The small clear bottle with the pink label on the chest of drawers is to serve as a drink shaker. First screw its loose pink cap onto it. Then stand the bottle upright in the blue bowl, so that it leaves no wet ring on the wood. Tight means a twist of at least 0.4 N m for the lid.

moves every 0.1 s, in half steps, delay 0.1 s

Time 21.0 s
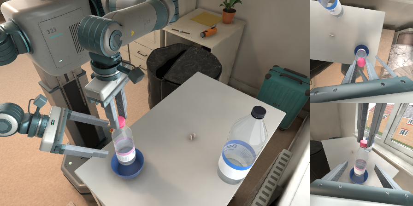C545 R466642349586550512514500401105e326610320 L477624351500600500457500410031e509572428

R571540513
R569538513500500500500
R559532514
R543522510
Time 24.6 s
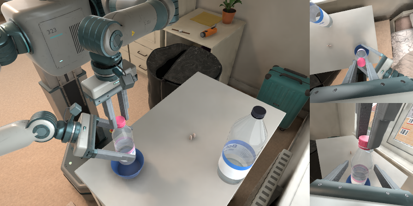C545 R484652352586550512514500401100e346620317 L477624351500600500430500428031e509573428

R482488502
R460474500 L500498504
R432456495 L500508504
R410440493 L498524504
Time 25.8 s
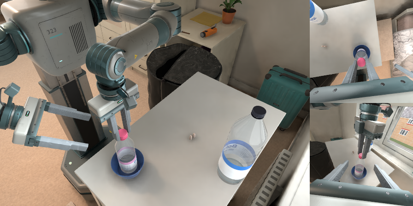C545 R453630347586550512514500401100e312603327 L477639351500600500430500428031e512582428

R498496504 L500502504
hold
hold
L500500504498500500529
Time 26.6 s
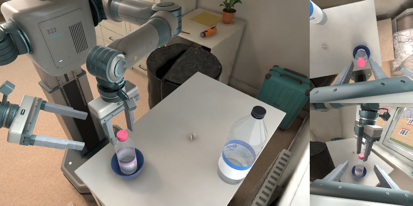C545 R451628347586550513514500401100e310602327 L477641351500600500430500428060e512583428

L500472504
L500448502
L500424504
L500408504
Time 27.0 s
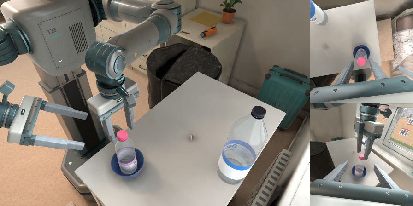C545 R451628347586550513514500401100e310602327 L477635351500600500430500428060e511579428

L500400504e474442497
L500404504
L502414504e472444499
L500430504e474448499
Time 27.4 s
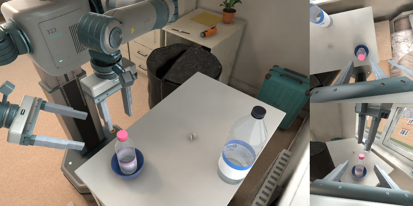C545 R451628347586550513514500401100e310602327 L477618351500600500430500428060e507568429

L500446504e476454502
L500464504e482468500
L500482504
hold
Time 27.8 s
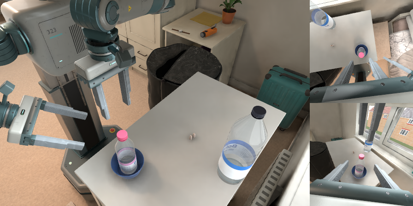C545 R451628347586550513514500401100e310602327 L477609351500600500430500428060e505562430

hold
hold
hold
hold
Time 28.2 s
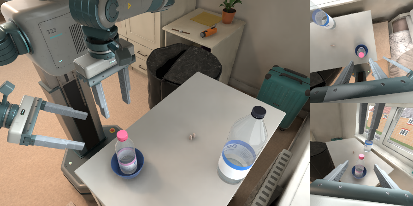C545 R451628347586550513514500401100e310602327 L477609351500600500430500428060e505562430

hold
hold
hold
hold
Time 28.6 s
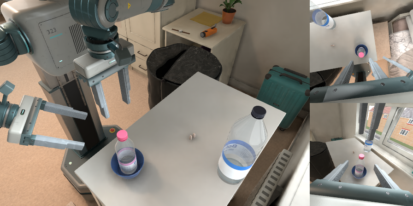C545 R451628347586550513514500401100e310602327 L477609351500600500430500428060e505562430

done
